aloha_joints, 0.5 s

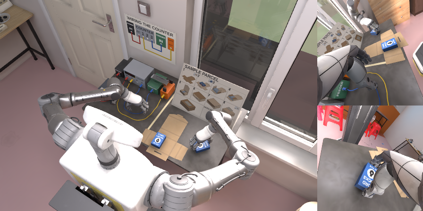R joints 52 36 -70 77 104 -77 -99, 554 -152 27, 0 0 -100, -76 65 0, 84, tips 10 1 134, 25 101 135, 7 101 135, -11 100 131. L joints 20 62 -39 116 76 -52 -27, 521 271 122, 0 -2 -100, -38 93 -2, 72, tips 11 -7 134, 25 -95 136, 6 -95 136, -11 -96 131. Torso joints 808. Base. Camera -151 -355 1463, 47 33 -82, 52 -85 -4
[0.357, 1.078, -0.674, 2.031, 1.327, -0.915, -0.469, 0.69, 0.011, -0.007, 0.134, 0.025, -0.095, 0.136, 0.006, -0.095, 0.136, -0.011, -0.096, 0.131, 0.916, 0.632, -1.215, 1.339, 1.808, -1.338, -1.733, 0.81, 0.010, 0.001, 0.134, 0.025, 0.101, 0.135, 0.007, 0.101, 0.135, -0.011, 0.100, 0.131, 0.808, 0.000, 0.000, 0.000]

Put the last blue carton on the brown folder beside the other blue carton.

[0.357, 1.079, -0.673, 2.033, 1.327, -0.915, -0.468, 0.70, 0.012, -0.007, 0.134, 0.024, -0.094, 0.136, 0.006, -0.095, 0.136, -0.011, -0.096, 0.131, 0.950, 0.677, -1.219, 1.425, 1.837, -1.346, -1.680, 0.63, 0.012, 0.025, 0.133, 0.024, 0.090, 0.137, 0.007, 0.093, 0.135, -0.011, 0.096, 0.131, 0.808, 0.000, 0.000, 0.000]
